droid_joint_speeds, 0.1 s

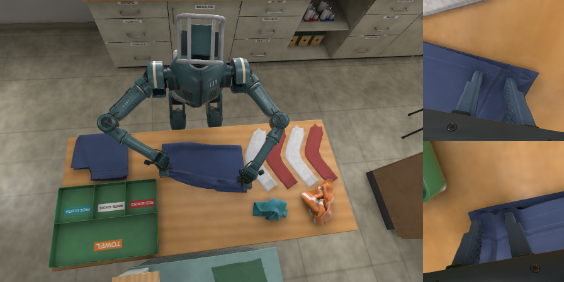R joints 82 49 -99 104 -98 77 -33, 441 -218 21, 0 0 -100, -100 0 0, 30. L joints 84 33 -100 73 -91 76 -49, 551 206 18, 0 0 -100, 100 0 0, 30. Torso joints 357. Base. Camera 806 -107 1323, -37 12 -92, 12 99 8

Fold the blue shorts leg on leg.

[0.00, 0.00, 0.00, 0.00, -0.02, -0.01, 0.00, 0.82, 0.00, 0.00, 0.00, 0.01, -0.01, 0.00, 0.01, 0.82, 0.000, 0.000, 0.000, 0.00]
